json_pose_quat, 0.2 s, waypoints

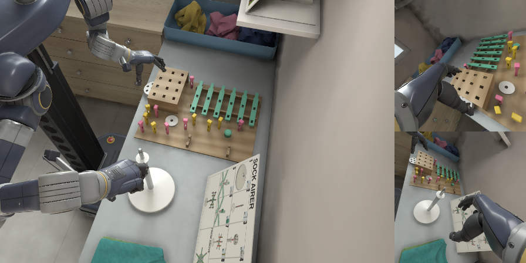R 403 -353 1170, 1 -1 -100, 50 87 0, 70, tips 15 4 125, 24 89 126, 6 89 125, -10 40 66, -21 39 60. L 268 173 966, 20 1 -98, -65 -74 -14, 96, tips 16 12 123, 21 -105 124, 4 -107 125, -13 -107 122, -28 -104 102. Base. Camera 623 -575 1893, -10 50 -86, 97 25 3
{"right": {"position": [0.403, -0.353, 1.170], "rotation": [0.003, 0.258, 0.966, -0.002], "gripper": 0.070, "thumb": [0.015, 0.004, 0.125], "index": [0.024, 0.089, 0.126], "middle": [0.006, 0.089, 0.125], "ring": [-0.010, 0.040, 0.066], "little": [-0.021, 0.039, 0.060]}, "left": {"position": [0.268, 0.173, 0.966], "rotation": [0.041, -0.929, 0.357, -0.093], "gripper": 0.096, "thumb": [0.016, 0.012, 0.123], "index": [0.021, -0.105, 0.124], "middle": [0.004, -0.107, 0.125], "ring": [-0.013, -0.107, 0.122], "little": [-0.028, -0.104, 0.102]}, "base": [0.000, 0.000, 0.000]}

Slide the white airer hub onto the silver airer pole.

{"right": {"rotation": [0.003, 0.264, 0.965, -0.002], "gripper": 0.071, "thumb": [0.015, 0.003, 0.124], "ring": [-0.010, 0.041, 0.065]}, "left": {"position": [0.241, 0.197, 0.946], "rotation": [0.027, -0.967, 0.217, -0.135], "index": [0.021, -0.106, 0.124], "ring": [-0.013, -0.107, 0.121]}, "base": [0.001, 0.000, 0.000]}
